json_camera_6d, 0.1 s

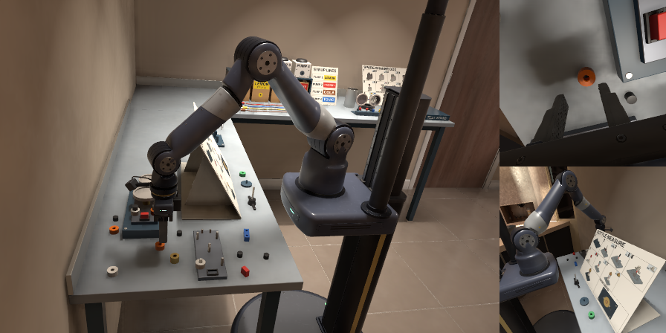R -236 180 1007, -11 90 42, -20 -44 88, 42. Base. Camera 676, 11 -90 -43
{"arm": {"position": [-0.236, 0.180, 1.007], "rotation": [-0.974, -0.010, -0.225, -0.199, -0.437, 0.877], "gripper": 0.042}, "base": [0.000, 0.000, 0.000]}

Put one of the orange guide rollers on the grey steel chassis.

{"arm": {"position": [-0.249, 0.194, 1.020], "rotation": [-0.974, -0.013, -0.227, -0.199, -0.438, 0.877], "gripper": 0.042}, "base": [0.000, 0.000, 0.000]}
